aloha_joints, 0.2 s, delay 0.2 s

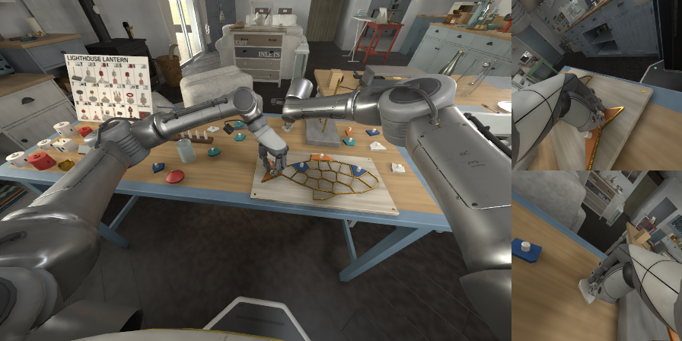R joints 96 26 -106 61 70 -46 75, 880 -52 12, 7 0 -100, 100 -5 7, 2, tips 17 39 134, 26 57 136, 6 58 135, -11 44 65. L joints 70 41 -54 105 110 -75 -46, 549 8 26, -2 -5 -100, 48 88 -5, 5, tips 17 -39 134, 26 -61 136, 7 -59 136, -12 -47 60. Torso joints 555. Base. Head 7 45. Camera 137 11 441, 69 9 -72, 13 -99 0
[1.217, 0.721, -0.936, 1.832, 1.924, -1.311, -0.796, 0.05, 0.017, -0.039, 0.134, 0.026, -0.061, 0.136, 0.007, -0.059, 0.136, -0.012, -0.047, 0.060, 1.669, 0.451, -1.845, 1.062, 1.230, -0.810, 1.309, 0.02, 0.017, 0.039, 0.134, 0.026, 0.057, 0.136, 0.006, 0.058, 0.135, -0.011, 0.044, 0.065, 0.555, 0.000, 0.000, 0.000, 0.126, 0.792]

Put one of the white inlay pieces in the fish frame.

[1.224, 0.721, -0.931, 1.831, 1.930, -1.316, -0.791, 0.16, 0.016, -0.032, 0.134, 0.026, -0.069, 0.135, 0.007, -0.069, 0.135, -0.012, -0.046, 0.063, 1.673, 0.454, -1.842, 1.067, 1.232, -0.815, 1.308, 0.00, 0.017, 0.048, 0.131, 0.024, 0.051, 0.133, 0.006, 0.055, 0.133, -0.011, 0.045, 0.061, 0.555, 0.000, 0.000, 0.000, 0.126, 0.792]
